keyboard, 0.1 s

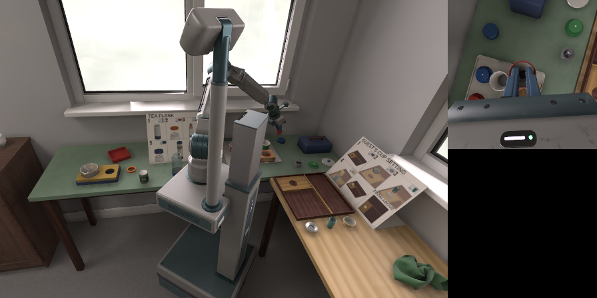R 393 706 1295, 44 86 27, 53 -1 -85, 11. Base. Camera 917, 4 56 83, 100 -7 0

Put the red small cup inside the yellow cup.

> a30 r15 w3 q3 z5
